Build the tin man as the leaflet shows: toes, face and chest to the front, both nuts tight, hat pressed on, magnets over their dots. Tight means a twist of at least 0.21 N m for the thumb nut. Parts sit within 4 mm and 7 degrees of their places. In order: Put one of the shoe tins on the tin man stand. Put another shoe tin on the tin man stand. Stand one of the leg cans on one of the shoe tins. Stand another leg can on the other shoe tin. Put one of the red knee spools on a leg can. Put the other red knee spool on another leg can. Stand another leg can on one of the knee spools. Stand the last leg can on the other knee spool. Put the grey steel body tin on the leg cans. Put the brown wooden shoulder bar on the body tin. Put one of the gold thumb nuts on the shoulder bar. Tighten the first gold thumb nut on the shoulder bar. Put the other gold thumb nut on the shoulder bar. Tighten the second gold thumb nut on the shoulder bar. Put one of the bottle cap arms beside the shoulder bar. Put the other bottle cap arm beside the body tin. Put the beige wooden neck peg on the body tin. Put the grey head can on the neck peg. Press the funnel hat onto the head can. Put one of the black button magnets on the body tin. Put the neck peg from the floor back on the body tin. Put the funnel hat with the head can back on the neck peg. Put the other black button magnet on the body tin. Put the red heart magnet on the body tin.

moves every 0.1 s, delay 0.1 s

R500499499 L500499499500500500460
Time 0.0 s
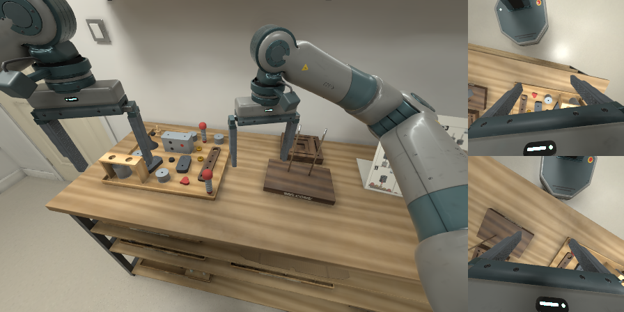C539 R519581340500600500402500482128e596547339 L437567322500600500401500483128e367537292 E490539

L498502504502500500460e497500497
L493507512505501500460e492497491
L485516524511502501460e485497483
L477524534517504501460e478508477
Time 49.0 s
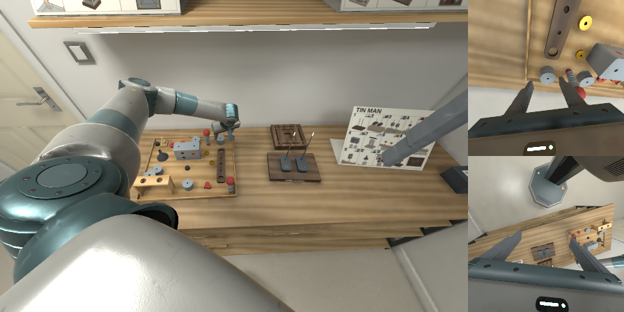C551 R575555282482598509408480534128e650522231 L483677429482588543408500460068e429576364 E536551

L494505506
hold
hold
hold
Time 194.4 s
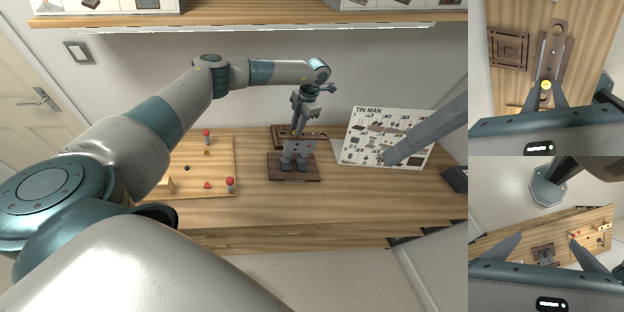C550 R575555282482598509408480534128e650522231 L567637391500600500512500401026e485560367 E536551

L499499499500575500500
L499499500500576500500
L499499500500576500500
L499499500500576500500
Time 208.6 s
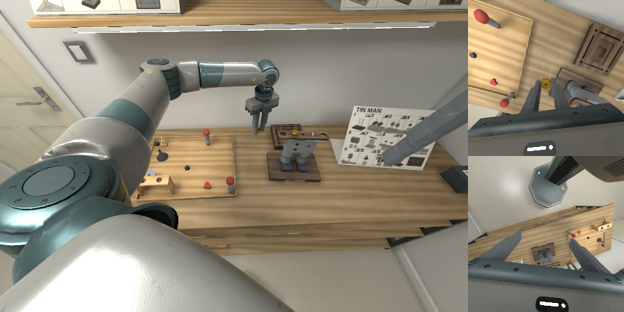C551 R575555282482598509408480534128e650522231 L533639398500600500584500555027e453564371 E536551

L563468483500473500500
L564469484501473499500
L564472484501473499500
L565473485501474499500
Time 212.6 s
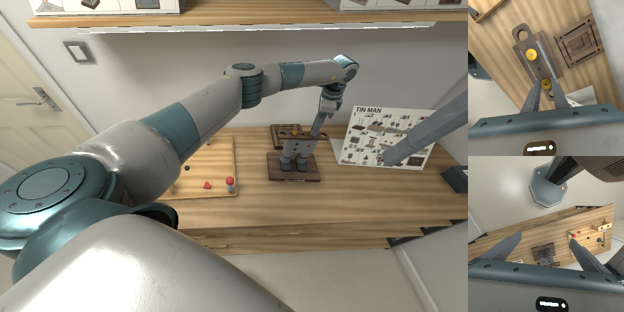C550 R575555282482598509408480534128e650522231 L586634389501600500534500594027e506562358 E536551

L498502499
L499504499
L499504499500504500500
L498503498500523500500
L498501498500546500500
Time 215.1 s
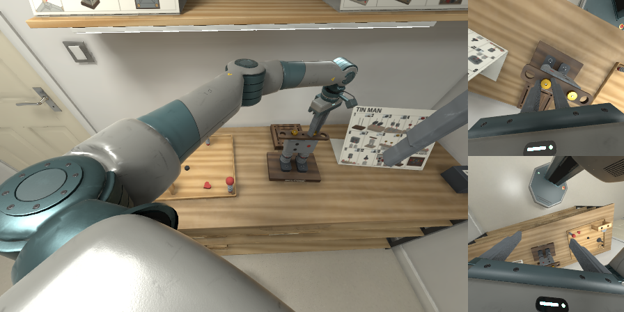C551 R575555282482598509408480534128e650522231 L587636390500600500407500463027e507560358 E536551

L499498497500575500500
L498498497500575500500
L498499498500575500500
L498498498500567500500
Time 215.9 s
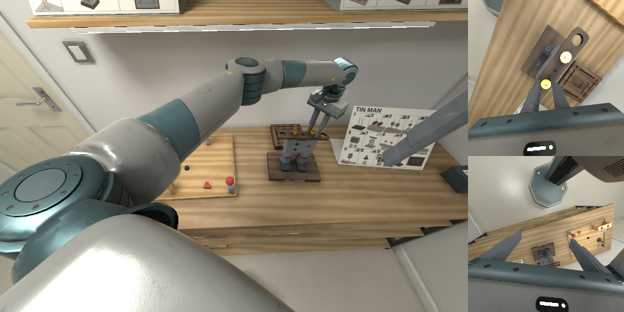C551 R575555282482598509408480534128e649521231 L587636389500600501425500566041e507559358 E536551

L498498499500426499500
L498500499500425499500
L498500500499424500500
L498499499499424500500
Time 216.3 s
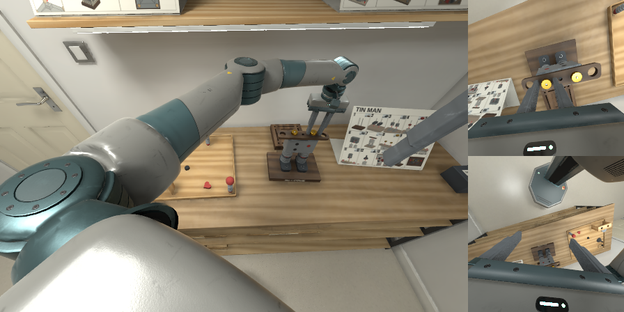C550 R575555282482598509408480534128e650522231 L587635390500600501400500491037e507559358 E536551

L498499499500424500500
L498499499500425500500
L498499499500425500500
L498499499500425500500
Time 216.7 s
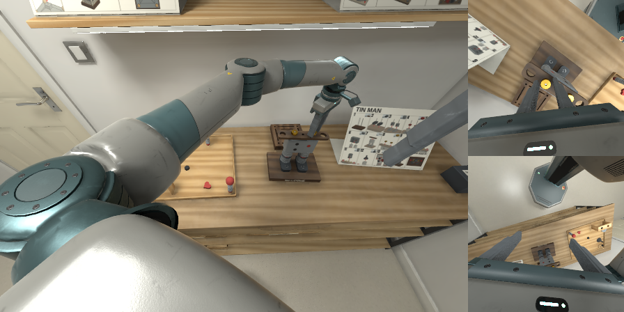C550 R575555282482598509408480534128e650522231 L587635390499600500440500420037e507559358 E536551

L499498499500424500500
L499498499500424500500
L499498499500424499500
L499499499500425500500
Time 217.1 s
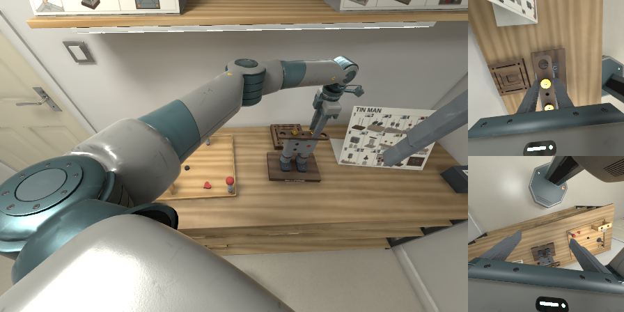C550 R575555282482598509408480534128e650522231 L586635390499600500520500402037e507560358 E536551

L498499499500425500500
L498499499500425500500
L499499499501425500500
L499499499501425500500
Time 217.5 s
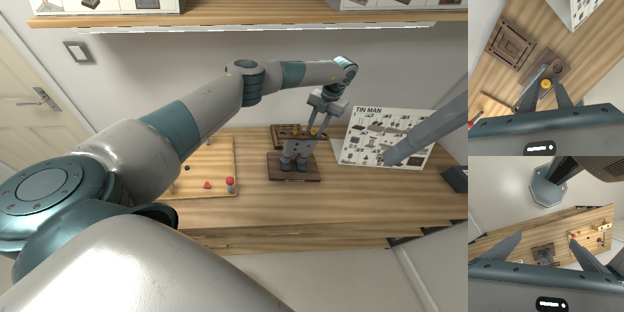C550 R575555282482598509408480534128e650522231 L586635390500600499586500449037e507560358 E536551

L498499499500424500500
L498499499500424500500
L498499499500424500500
L498499499500425500500
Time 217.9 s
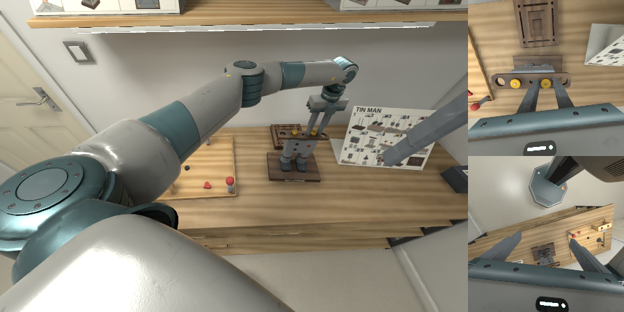C550 R575555282482598509408480534128e650522231 L586635390500600500595500530037e507561358 E536551

L499499499500425500500
L498499499500425500500
L499499499500425500500
L498499499500441500500
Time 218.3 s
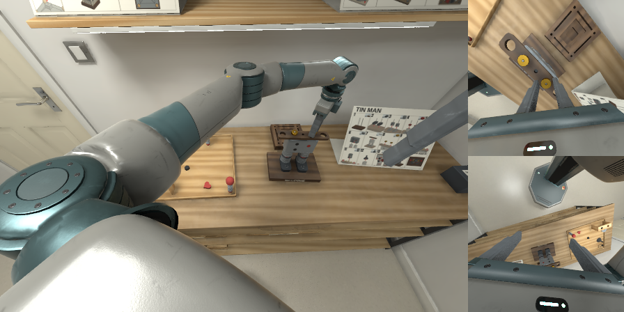C550 R575555282482598509408480534128e650522231 L586635389500600500542500591037e507562358 E536551

L499499499500464500500
L498499499500484500500
hold
hold
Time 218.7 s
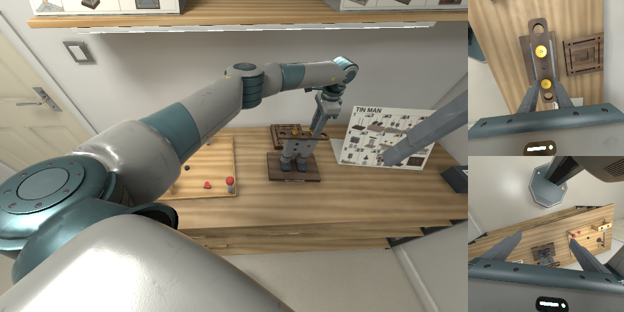C550 R575555282482598509408480534128e650522231 L586635389500600500501500600037e507562358 E536551

hold
L499499499500523500500
L499499499500547500487
L499499499500566500500
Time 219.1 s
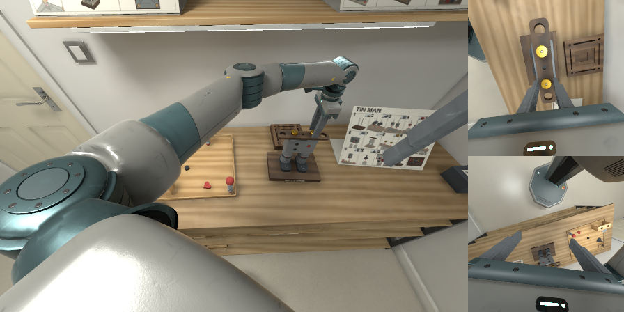C550 R575555282482598509408480534128e650522231 L586635389500600500511500599037e507562358 E536551

L499499498500573500500
L499498498500575500496
L499498498500576500500
L499498498500576500500
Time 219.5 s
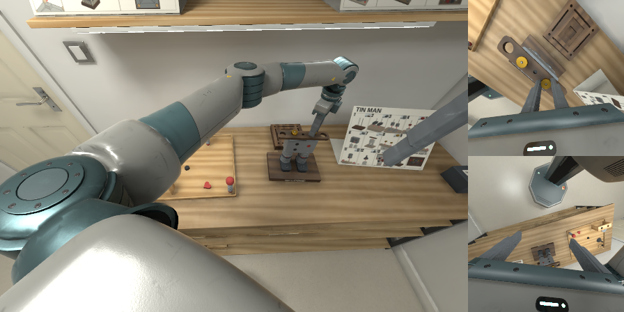C551 R575555282482598509408480534128e650522231 L586635390500600500579500562026e507561358 E536551

L499498498500575500500
L499498498500575500500
L499498498500575500500
L499498498500576500500
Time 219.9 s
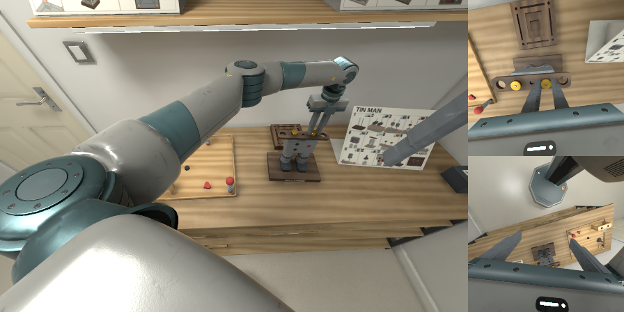C551 R575555282482598509408480534128e650522231 L586635390500600500599500483025e507560358 E536551

L499498498500576500500
L498498498500576500500
L498498498500576500500
L498498498500575500500
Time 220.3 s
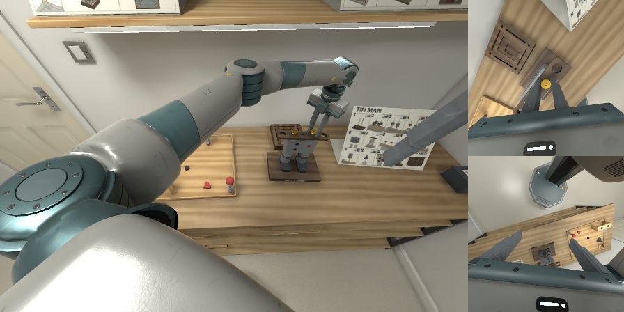C551 R575555282482598509408480534128e650522231 L586635390500600500553500415025e507560358 E536551

L498499498500575500500
L498499498500575500500
L498499498500576500500
L498499498500576500500
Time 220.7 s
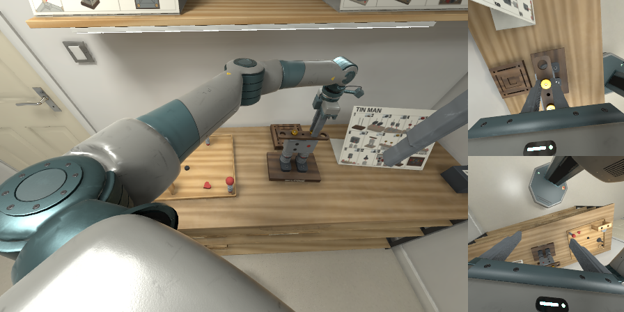C551 R575555282482598509408480534128e650521231 L587635390500600500472500404025e506559358 E536551

L498499498500576500500
L498499498500575500500
L498499498500575500500
L498499499500575500500
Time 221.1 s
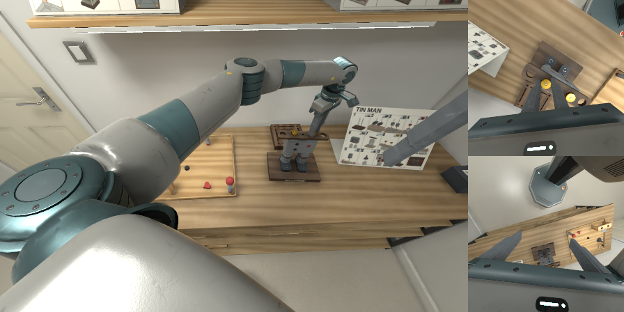C551 R575555282482598509408480534128e650522231 L587635390500600500410500457025e507559358 E536551

L498499499501576500500
L498499498501576500500
L498499498501576500500
L499499498500574500500
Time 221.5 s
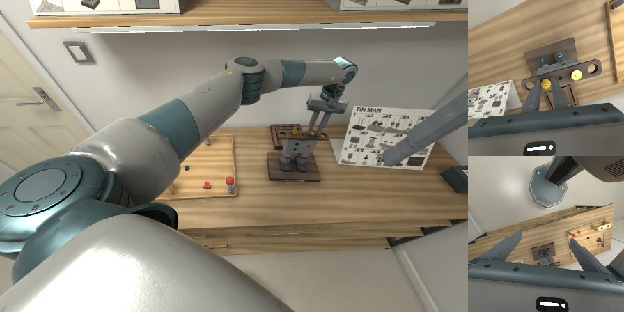C551 R575555282482598509408480534128e650522231 L587636390501600501408500538026e506559359 E536551

L499499498500542500500
L499499498500497500514
L499499498500456500511
L498499499500434500500
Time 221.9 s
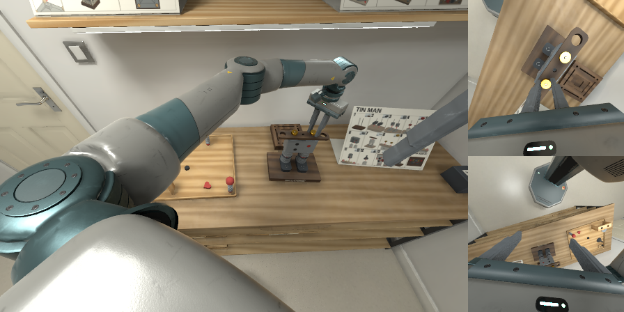C551 R575555282482598509408480534128e650522231 L587636389501600500428500570040e507559358 E536551

L498498500500427500500
L498499500500425500500
L498499499499425500500
L498499499500424500500
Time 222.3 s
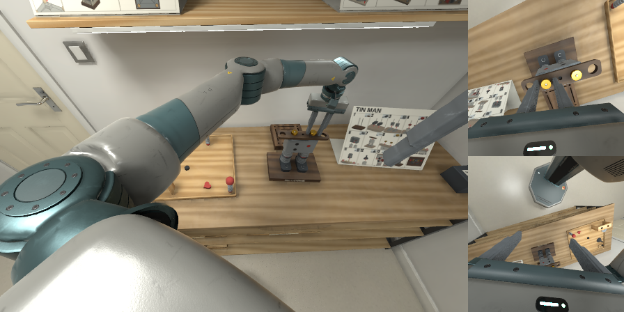C550 R575555282482598509408480534128e650522231 L587636390500600501400500497036e507559358 E536551

L498498499500424500500
L499499499500424500500
L499499499500425499500
L499499499500425499500
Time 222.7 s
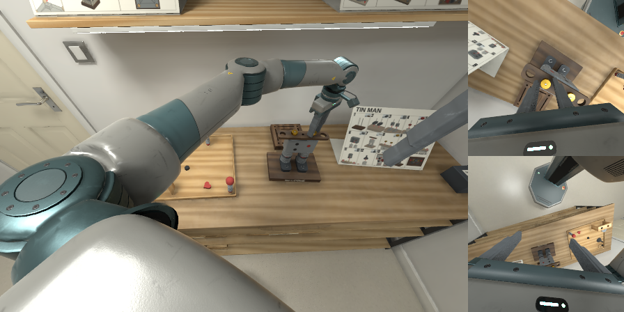C550 R575555282482598509408480534128e650522231 L587635390499600500435500424036e507559358 E536551

L498499499500425500500
L498499499500425500500
L498499499500424500500
L499499499500424500500
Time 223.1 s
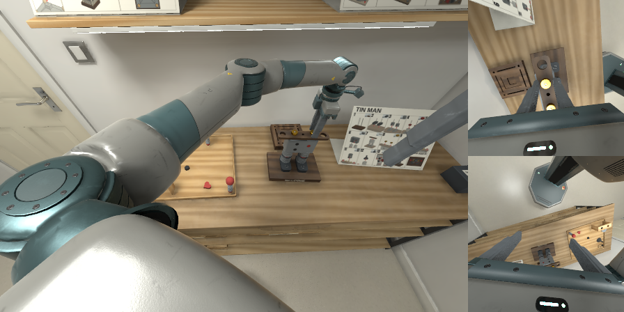C550 R575555282482598509408480534128e650522231 L586636390499600500513500401036e507560358 E536551

L499499499500424500500
L499499499500425500500
L499499499500425500500
L498499499500425500500
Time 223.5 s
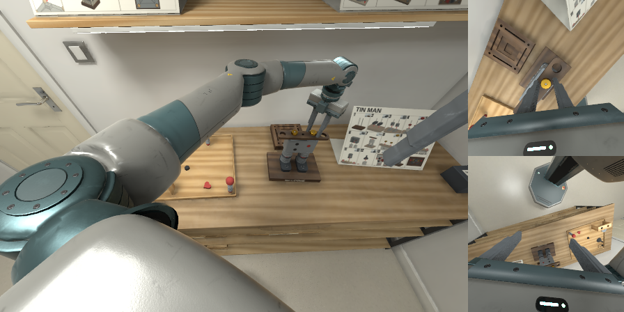C550 R575555282482598509408480534128e650522231 L586636390500600499583500444036e507560358 E536551

L498499499500424500500
L498499499500424500500
L499498499500424500500
L499498499500425500500
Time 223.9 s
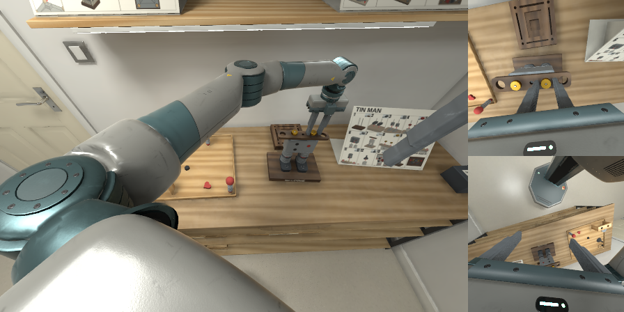C550 R575555282482598509408480534128e650522231 L586636390500600499597500524036e507561358 E536551

L498498499500425500500
L498499498500425500500
L498499499500424500500
L498499499500445500500
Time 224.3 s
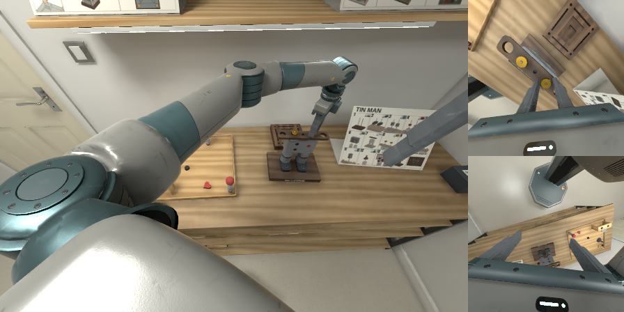C550 R575555282482598509408480534128e650522231 L586635389501600500547500588036e506561358 E536551

L498499499500489500500
L498499499500533500487
L498499499500561500500
L498499499500572500500
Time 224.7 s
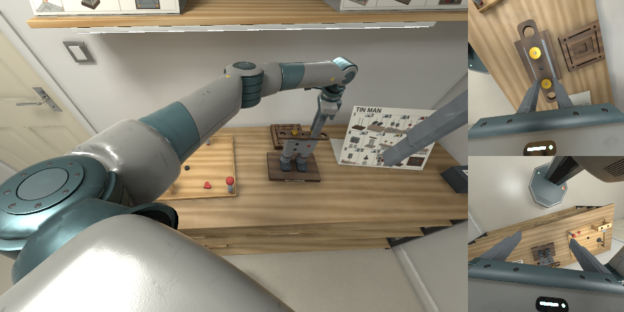C550 R575555282482598509408480534128e650522231 L586636389501600500537500593036e506561358 E536551

L499499499500575500500
L499499499501575500500
L498499498500575500500
L498499498500575500500
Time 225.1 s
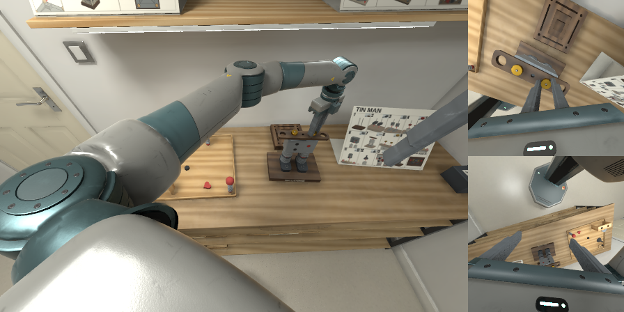C551 R575555282482598509408480534128e650522231 L586636390500600500593500536026e507560358 E536551

L498499498500576500497
L498499498500576500500
L498499498500576500500
L498499498500576500500
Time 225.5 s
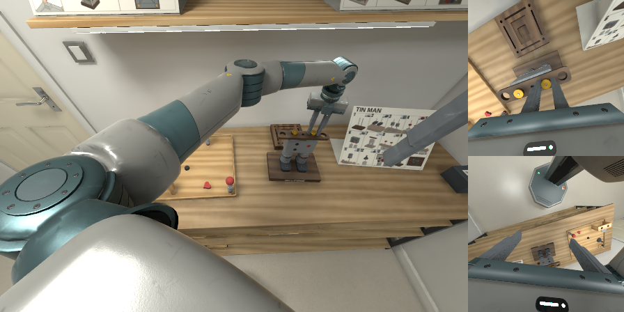C551 R575555282482598509408480534128e649522231 L586636390500600500589500455026e507560358 E536551

L498499498500575500500
L498499498500575500500
L498499498500575500500
L498499498500576500500
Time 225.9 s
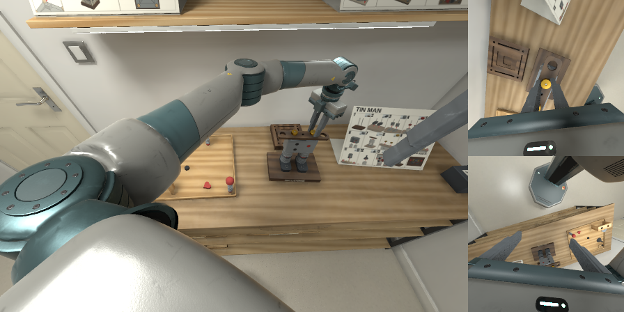C551 R575555282482598509408480534128e649521231 L586636390500600500526500404026e507559358 E536551

L498499498500576500500
L498499499500576500500
L498499499500576500500
L498499499500576500500
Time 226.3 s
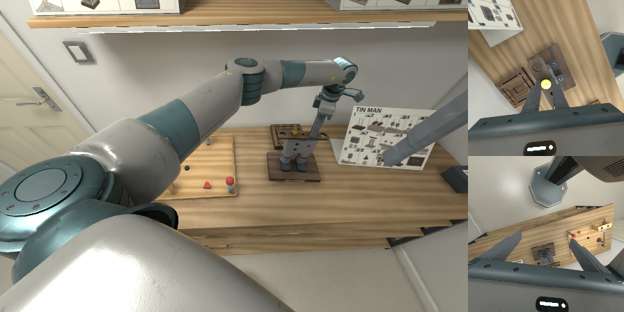C551 R575555282482598509408480534128e649522231 L587636390500600500446500416026e507559358 E536551

L498499499500575500500
L498499499500575500500
L498499498500575500500
L498499498500576500500
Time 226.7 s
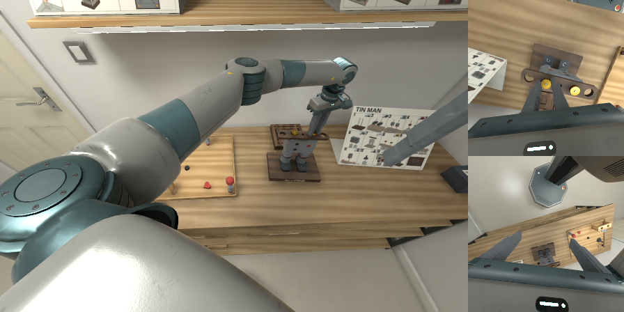C550 R575555282482598509408480534128e650522231 L587636390500600500401500484026e507559358 E536551

L498499498500576500500
L498499498500576500500
L498499498500570500500
L499499498500550500500
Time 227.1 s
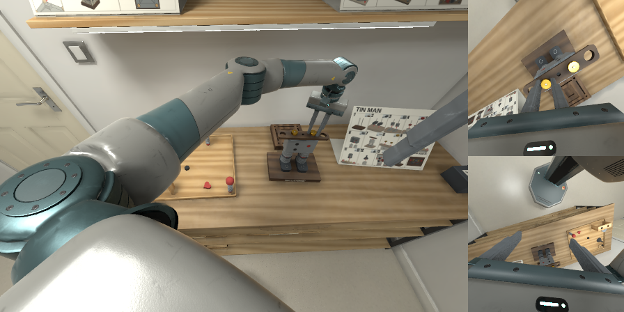C551 R575555282482598509408480534128e649522231 L587636389500600500422500563026e507558358 E536551

hold
L499499498500511500500
hold
hold
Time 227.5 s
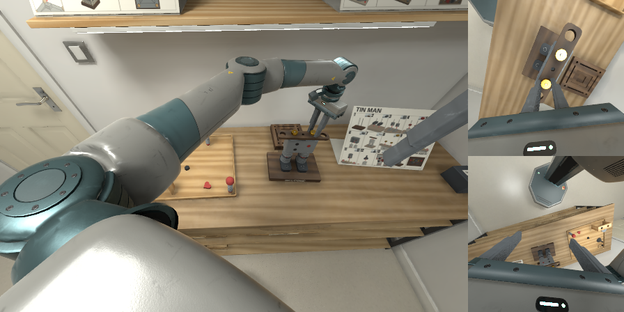C551 R575555282482598509408480534128e650522231 L587636389500600500448500585026e507558358 E536551

hold
L498499498500496500500
L498499499500476500500
L498499499500454500511
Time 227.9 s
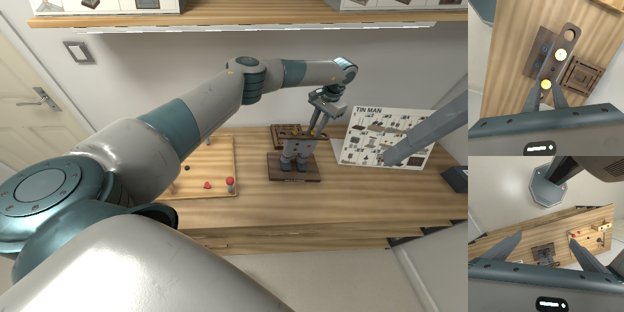C551 R575555282482598509408480534128e650522231 L587636389500600500443500582026e507558358 E536551

L498499499500436500500
L498499499500428500500
L499499499500425500500
L499499499500424500500
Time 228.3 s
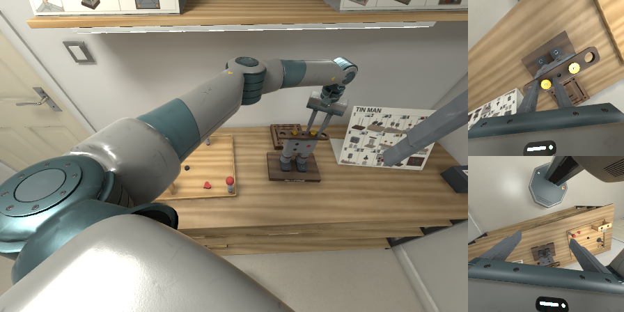C550 R575555282482598509408480534128e650522231 L587636390500600500403500522037e507559358 E536551

L499499499500424500500
L499498499500425500500
L498498499500425500500
L498498499500425500500
